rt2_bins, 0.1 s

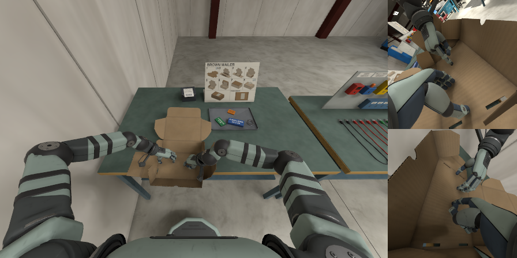R 420 3 876, -6 -10 -99, 55 83 -11, 0, tips 28 66 79, 24 92 102, 4 34 54, -8 31 50. L 458 151 874, -5 -1 -100, -13 99 -1, 58, tips 13 -3 104, 18 -74 105, 3 -73 104, -10 -75 102. Base. Head 0 50. Camera 128 -1 1558, 64 0 -77, 0 -100 0

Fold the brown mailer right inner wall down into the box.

0 128 128 128 128 128 128 255 128 128 128 128 128 128 128 128 128 128 128 128 128 128 140 128 128 128 78 128 128 128 128 128 128 128 127 128 128 128 128 128 128 128 128 128
